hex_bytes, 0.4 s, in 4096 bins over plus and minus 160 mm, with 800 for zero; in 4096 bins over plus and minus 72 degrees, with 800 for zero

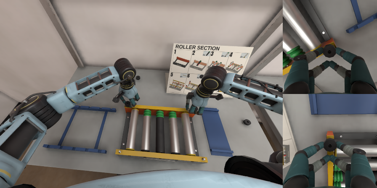R 253 515 278, -1 100 0, -8 0 -100, 23, tips 19 -19 130, 19 20 131, -19 5 126, -19 -5 126. L -62 514 320, 0 100 0, -82 0 57, 24, tips 19 19 130, 19 -21 131, -19 -6 127, -19 4 126. Base. Camera 612, 0 81 58, 100 0 0

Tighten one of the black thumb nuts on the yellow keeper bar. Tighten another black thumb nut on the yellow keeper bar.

85474A8028037FED3CED48008008008008008008008008008008008008507437FF7FA7FFD8EEAD80A7FA8108008008008007E882680081782E800800800
